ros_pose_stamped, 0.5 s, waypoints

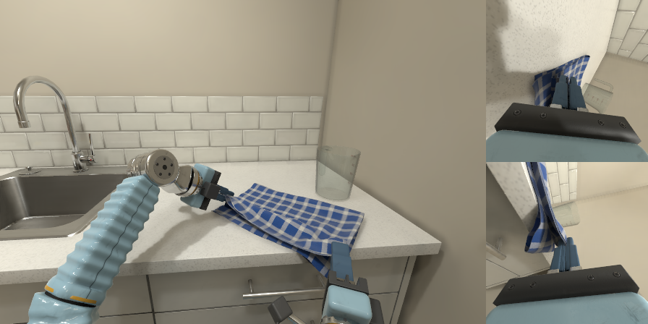R 181 391 936, 40 88 24, -10 -22 97, 3. L -19 613 949, 62 56 -55, 40 37 84, 7. Camera -22 95 1201, 9 95 -29, 100 -9 0
right_pose: {position: {x: 0.1806, y: 0.3915, z: 0.9357}, orientation: {x: 0.131, y: 0.603, z: 0.769, w: 0.168}}
right_gripper: {position: 0.0027}
left_pose: {position: {x: -0.0190, y: 0.6128, z: 0.9488}, orientation: {x: 0.357, y: 0.804, z: 0.434, w: 0.196}}
left_gripper: {position: 0.0071}

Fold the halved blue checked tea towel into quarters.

right_pose: {position: {x: 0.1790, y: 0.3902, z: 0.9296}, orientation: {x: 0.132, y: 0.602, z: 0.769, w: 0.171}}
right_gripper: {position: 0.0001}
left_pose: {position: {x: -0.0208, y: 0.6115, z: 0.9441}, orientation: {x: 0.358, y: 0.806, z: 0.429, w: 0.194}}
left_gripper: {position: 0.0068}
